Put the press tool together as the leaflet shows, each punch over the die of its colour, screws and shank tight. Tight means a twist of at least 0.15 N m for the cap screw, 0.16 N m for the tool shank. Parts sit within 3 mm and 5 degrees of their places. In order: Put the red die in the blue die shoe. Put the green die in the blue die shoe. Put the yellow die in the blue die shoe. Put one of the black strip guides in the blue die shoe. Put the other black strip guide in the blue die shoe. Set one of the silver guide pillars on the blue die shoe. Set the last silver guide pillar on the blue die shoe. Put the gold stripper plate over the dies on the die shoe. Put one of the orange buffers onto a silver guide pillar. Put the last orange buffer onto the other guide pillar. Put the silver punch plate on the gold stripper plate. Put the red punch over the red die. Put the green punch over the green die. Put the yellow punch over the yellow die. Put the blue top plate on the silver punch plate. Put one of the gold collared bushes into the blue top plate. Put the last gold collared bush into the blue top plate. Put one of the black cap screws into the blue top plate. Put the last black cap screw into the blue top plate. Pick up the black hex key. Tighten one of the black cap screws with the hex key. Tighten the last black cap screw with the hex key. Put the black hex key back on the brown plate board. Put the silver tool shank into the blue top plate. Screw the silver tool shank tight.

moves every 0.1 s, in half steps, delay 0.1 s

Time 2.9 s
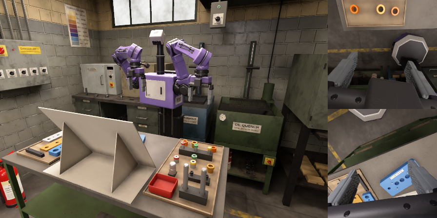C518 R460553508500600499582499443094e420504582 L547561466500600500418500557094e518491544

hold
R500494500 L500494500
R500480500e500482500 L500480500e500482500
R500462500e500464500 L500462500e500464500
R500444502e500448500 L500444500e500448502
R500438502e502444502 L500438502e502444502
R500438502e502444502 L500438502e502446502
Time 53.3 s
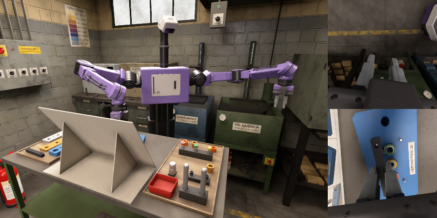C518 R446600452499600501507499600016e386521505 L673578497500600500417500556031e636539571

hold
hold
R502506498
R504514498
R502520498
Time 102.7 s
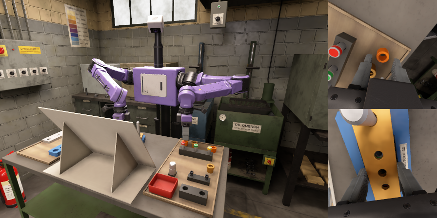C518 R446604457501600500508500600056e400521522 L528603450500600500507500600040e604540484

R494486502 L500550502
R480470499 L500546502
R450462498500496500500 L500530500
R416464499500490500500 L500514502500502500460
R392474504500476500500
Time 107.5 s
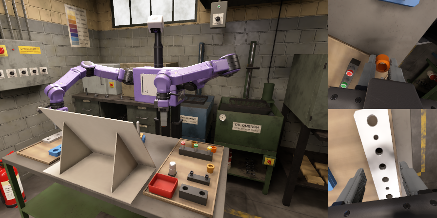C518 R354605481501600500408501539066e368525560 L499585453501600500508500600027e579513469

L369462513e379460482
L370466511e376468488
L368470511e376476494
L368474511e376486500
L368478511e376494506
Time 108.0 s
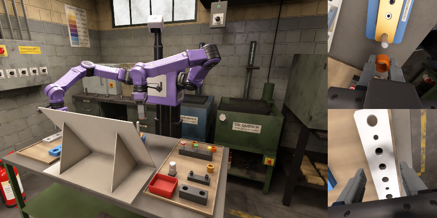C518 R353605481501600500408501539066e368525560 L471576455501600500508499600027e552504465

L368480511e376502512
L368484511e375510518
L368488511e375520524
L374496512e379530528
L384504510
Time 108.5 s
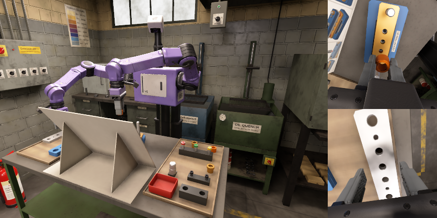C518 R353605481501600500408501539066e368525560 L443572458501600501508499600027e525504468

L410514507
L438520502
L468516499
L488510498
hold
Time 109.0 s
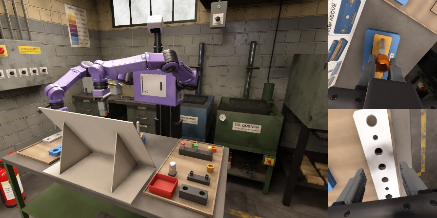C518 R353605482501600500408501539066e368525560 L425574459501600501508499600027e507510473

hold
L500500500
L500502500
L500514500
R500500500 L502528500
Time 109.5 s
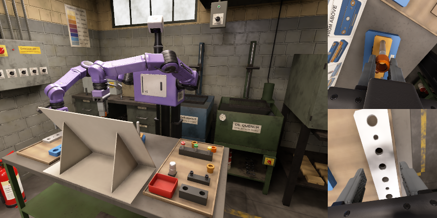C518 R353605481501600500408501539066e368525560 L424575459500600500508500600027e507511473

L502536500
L502534500
L502530500
L500530502
L500544500
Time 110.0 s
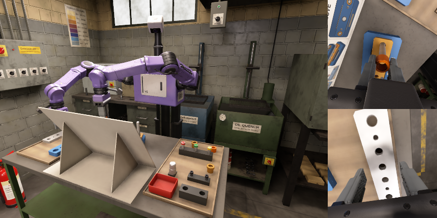C518 R353605481501600500408501539066e368525560 L425581459500600500508500600027e506513472

L500560502e494528490
L502576500e492536486
L500580500e492538488
L500570498e492532492
L500554500e492526494
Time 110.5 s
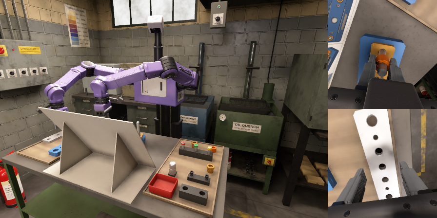C518 R353605481501600500408501539066e368525560 L425594459500600501508499600027e505518470

L500530500
hold
L502504500
hold
hold
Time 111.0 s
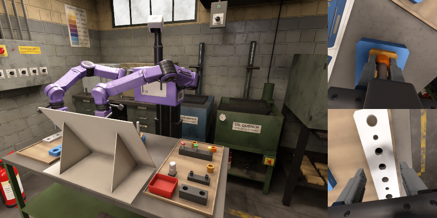C518 R353605482501600500408501539066e368525560 L425601459500600500508500600027e504522470

L500502500500500500510
L500502500500500500508
hold
hold
L500496500
L502480500
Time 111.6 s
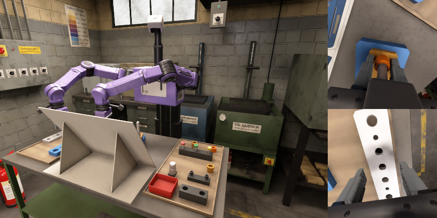C518 R353605481501600500408501539066e368525560 L425601459500600500508500600035e504522470

L502458500
L502426500
L502404500
L512398498e520456507
L528408495e532458499
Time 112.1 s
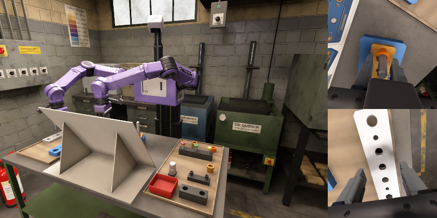C518 R353605481501600500408501539066e368525560 L425591459500600500508500600035e506516471

L562432488e563456486
L593454483e591454477
L619474476e613460470
L631486475e623470472
L635496475e627480476
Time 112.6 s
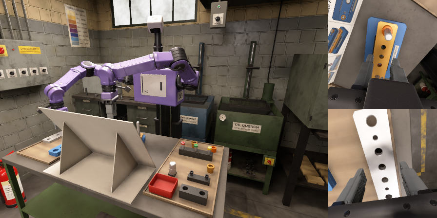C518 R353605481501600500408501539066e368525560 L438577457499600500508500600035e520507468

L635502475500500498505e627490482
L635506477e626498488
L635510475e626506496
L637512475e626512502
L637516475e624520508
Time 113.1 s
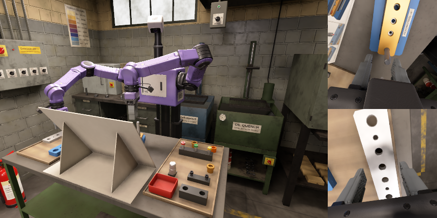C518 R353605481501600500408501539066e368525560 L466577451499600499508501600040e548504465

L635518475e624530514
L633520477e621538522
L633522477e619548528
L633522477e617554536
L635524475e613566542
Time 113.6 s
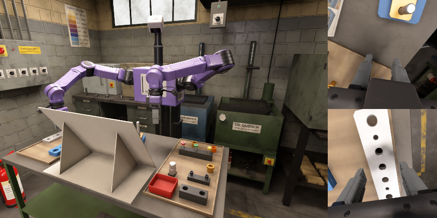C518 R353605481501600500408501539066e368525560 L495580446499600500508500600040e575511468

L633528477e606576548
L633530477e600588554
L631532477e588596557
L631534477e580610563
L631538477
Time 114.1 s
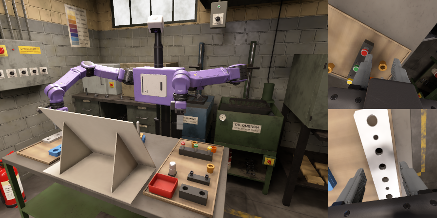C518 R353605481501600500408501539066e368525560 L523585441499600500508500600040e598528479

L629544476
L627548476
L617554478
L605556480
L577556487
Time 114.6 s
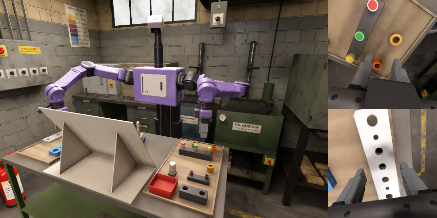C518 R354605481501600500408501539066e368525560 L549594436499600500508500600040e609552494

L550550492
L524534497
hold
hold
hold
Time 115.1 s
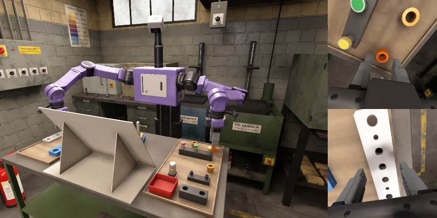C518 R353605481501600500408501539066e368525560 L560603434500600500508500600040e611560500

hold
L502520500
L502538500e498516506
L500550502e498520508
L500544500e498520508
L500530500
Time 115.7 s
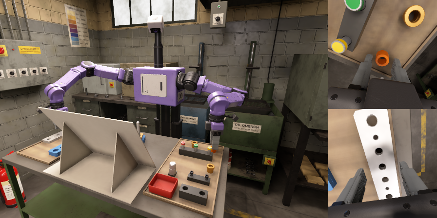C518 R353605481501600500408501539066e368525560 L560608434500600500508500600040e610562500

hold
hold
hold
L500500500500500500460
hold
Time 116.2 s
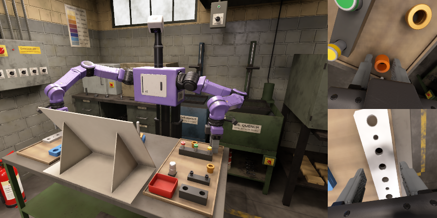C518 R353605481501600500408501539066e368525560 L560612434500600500508500600040e610563501

hold
hold
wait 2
L498482502
L492464504
L468444509
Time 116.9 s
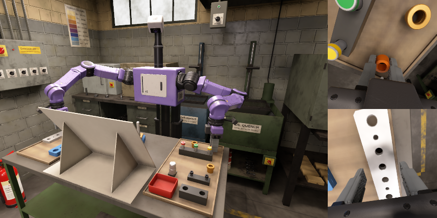C518 R353605481501600500408501539066e368525560 L560610434500600500508500600026e610563501

L439438516
L411434521
L395436524
L387440526
L383444528
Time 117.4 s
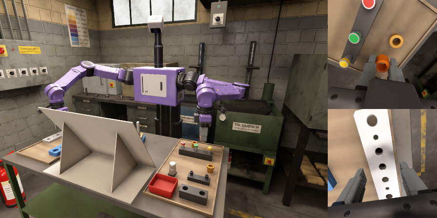C518 R353605481501600500408501539066e368525560 L545597438501600500508500600026e609552493

L381448530
L381450530
L379452530
L379452530
L379454530
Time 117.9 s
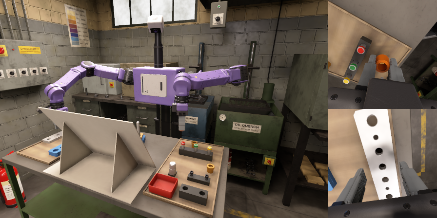C518 R353605481501600500408501539066e368525560 L520586444501600500508500600026e598527479

L377456530500498502500
L377458530
L375460530e391436472
L375462530e391450478
L375468530e389460482
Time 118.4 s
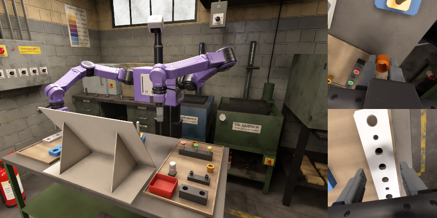C518 R353605481501600500408501539066e368525560 L494577450502600500507500600026e575507471

L381474528e390466488
L389482526e398474492
L413496521
L437508514
L468510505
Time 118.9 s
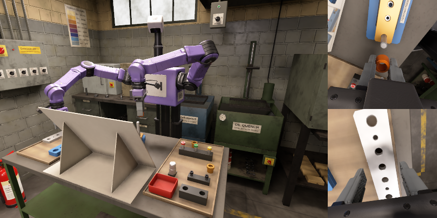C518 R353605482501600500408501539066e368525560 L471574456501600500507500600026e553500468

hold
hold
L500500500
hold
L498502500
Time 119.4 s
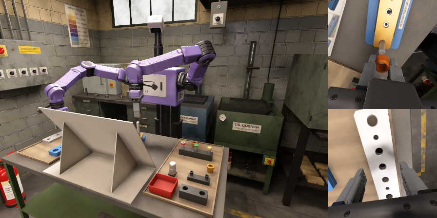C518 R354605481501600500408501539066e368525560 L468575456500600500507500600026e549500467

L498514498
L498528498
L498536498
L498534498
L500528498
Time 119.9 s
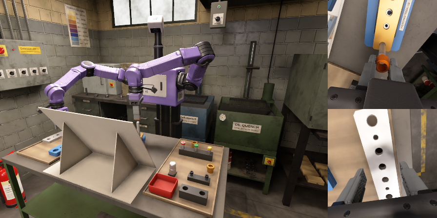C518 R353605481501600500408501539066e368525560 L468579456501600500507500600026e548501467

L500530500
L502544502e496522486
L502560502
L502576502
L502580500
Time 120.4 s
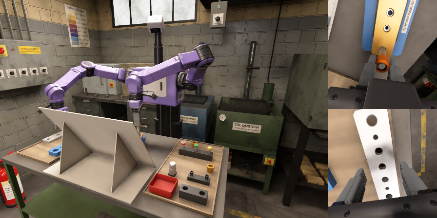C518 R353605482501600500408501539066e368525560 L468588456501600500507500600026e547505464

L502570500
L502554502
L502530502
hold
L500502500
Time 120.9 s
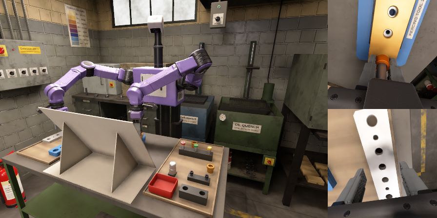C518 R353605481501600500408501539066e368525560 L468601456501600500507500600026e544510461

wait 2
R500516500500498500500 L500502500500500500510
R500530500500496500500 L500500500500500500509
R500540500 L500482500e508498500
R500536500 L500458500
R502524502 L500424500
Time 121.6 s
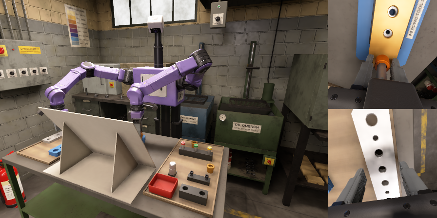C518 R353609481501600500407501537066e368527560 L468601456500600500507500600035e544510461

R502510502500500502460 L502404500
R502502500500500502460 L512402494e531466521
R500500500500500500460 L528416487
R500500500500500500490 L561444470
R500500500500500500490 L590470457
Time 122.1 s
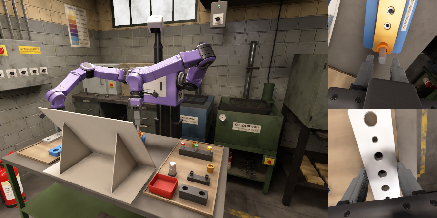C518 R354612482500600500407500537056e368528559 L470583455500600500507500600035e550503465

R500500500500500502490 L612494446e606524510
L622506442e610538510
L624516440e610548514
R500500500500500500500 L624524440500502498496
L622532442
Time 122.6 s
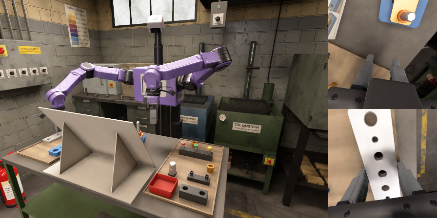C518 R354612482500600500407500537056e367528559 L492580445500600500507500600035e571508468

L622536442
L614544446500500498500
L604548452e565562522
L577550463
L551546476
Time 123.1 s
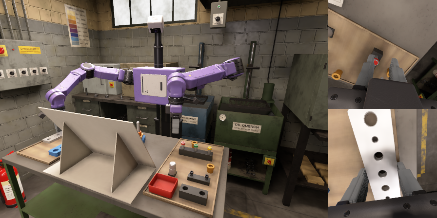C518 R354612482501600500407501537056e367528559 L516587433500600500508500600031e589520473

L526532487
hold
hold
hold
R500482500
R504462500
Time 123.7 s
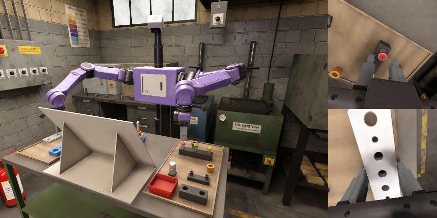C518 R354612482501600500407501537056e367528559 L523594430500600500508500600031e593525474

R522434501500502500500
R546420502500504500500
R576416501500516502500
R594424499500528502500
R602436498500538500500
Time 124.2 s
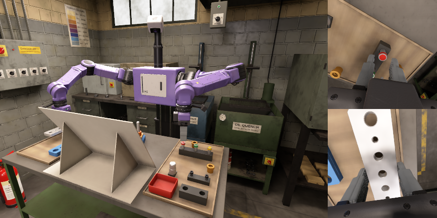C518 R359600482500600500408500540056e368522562 L523594430501600500508500600031e593525474

R600448495500542500500
R598456493500544500500
R598460489500546500500
R598462487500546500500
R601464483500546500500
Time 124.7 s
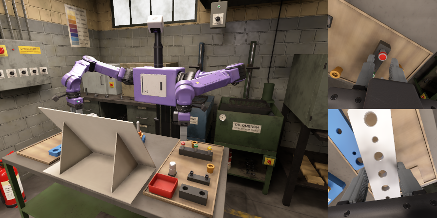C518 R381590481500600500425500566056e370516562 L523594430501600500508500600031e593525474

R599466481500544500500
R601470479500544498500
R599470477500544498500
R597474475500546500500e536476455
R597474471500546500500
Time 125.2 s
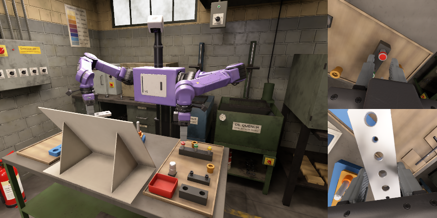C518 R402583477500600500451500587056e375511554 L523594430501600500508500600031e593525474

R597474469498544500500
R597476465498544500500
R595480463498544500500
R597482459500546500500
R600484453500544500500
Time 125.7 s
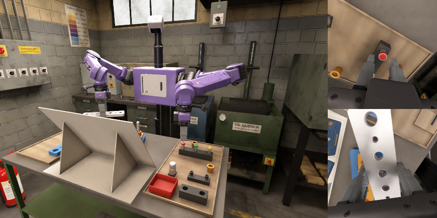C518 R422578470500600500483500599056e385507543 L523594430501600500508500600031e593525474

R602490450500534500500
R596498449498522500500
R578506457498512500500
R553514470
R527512483
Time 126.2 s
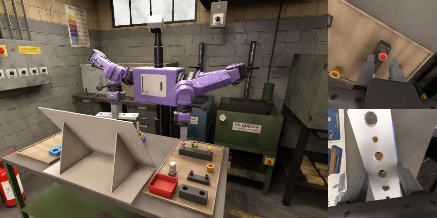C518 R443577460500600500507500600056e398508529 L523594429500600500508500600031e593525474

hold
hold
hold
hold
R498504500
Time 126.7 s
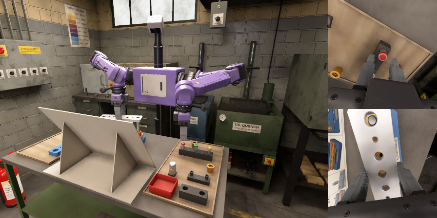C518 R446579458500600500508500600056e401509527 L523594430500600500508500600031e593525474

R498510498
R498518498
R498520500
R500528502
R500538502
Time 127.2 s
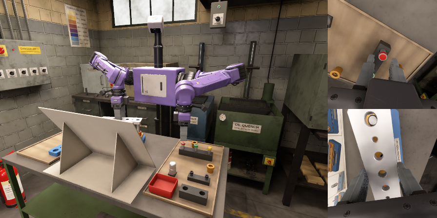C518 R446583457500600500507500600056e401510526 L523594430500600500508500600031e593525474

R500550502
R500558502
R500554502
R500540502
R500520502
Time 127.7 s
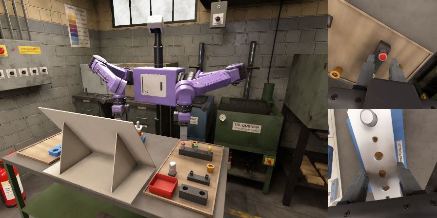C518 R446594457500600500507500600056e400515524 L523594429500600500508500600031e593525474

hold
R500502502500498500500
hold
hold
hold
R500504500500500500510 L498516502
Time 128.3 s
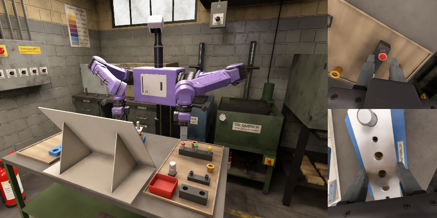C518 R446595457501600499507500600056e400517524 L523594430500600500508500600031e593525474

R500500500500500500507 L498532502
R500484500 L498542502
R494460502 L500538500
R474434505500496500500
R446420508500490502500 L502510502500500500469
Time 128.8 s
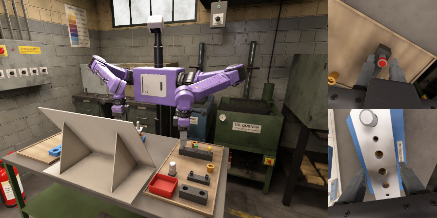C518 R446592457501600499507500600063e399516524 L523600430500600500508500600031e592526473

R415426513502478500500
R395444516502466500500
R387464518502458500500
R387478516500454500500
R389488516500452500500
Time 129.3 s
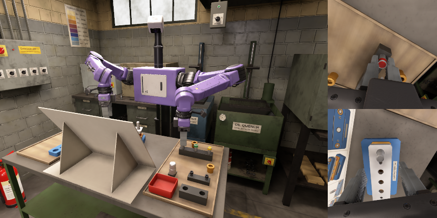C518 R427579460501600500486500599063e392510534 L523601430501600500508500600018e592526473

R389494516500452500500
R389498518500452502500
R389502518500452502500
R389506518502452500500
R389508516502452500500
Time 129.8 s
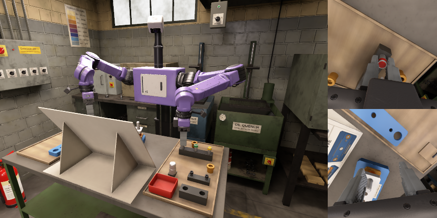C518 R403578464500600499453501588063e382510543 L523601430501600500508500600018e592526473

R389512516500450500500
R389514516500450500500
R389518518500452500500
R391518516500452500500
R391522516500452502500
